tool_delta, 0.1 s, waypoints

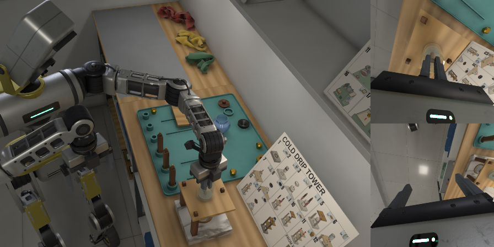R -230 844 658, 0 100 0, 77 0 63, 110. L 107 1004 753, 0 100 0, 84 0 55, 11. Base. Camera 1205, 3 69 72, 100 -4 0

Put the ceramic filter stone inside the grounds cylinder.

R500500501 L500500501500500500505 B500500500
